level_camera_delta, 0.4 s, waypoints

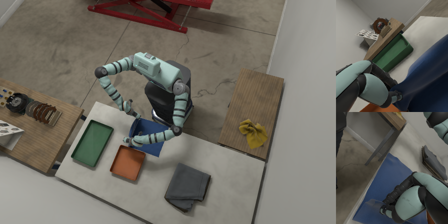R -400 1490 532, -8 99 6, 83 11 -55, 0, tips 13 24 104, 17 34 102, 4 35 104. L -474 1489 328, -18 98 3, 97 19 -16, 0, tips 12 -28 104, 18 -39 104, 3 -39 106. Base. Camera 1580, -9 93 36, 99 10 0

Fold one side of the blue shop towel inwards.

R529517488500500500500t504531485i497483489m501492494 L529517490502500507501t505466482i497521487m501512492 B500500500
